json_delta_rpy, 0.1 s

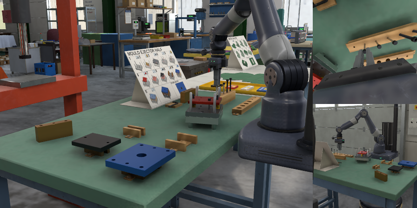R 431 -321 967, 0 0 -100, 1 -100 0, 10. Base. Camera -176 1190 1252, 52 -82 -23, -85 -53 -1

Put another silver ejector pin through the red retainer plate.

{"arm": {"position": {"x": -0.1, "y": 0.5, "z": 13.7}, "grip": 0.00}}
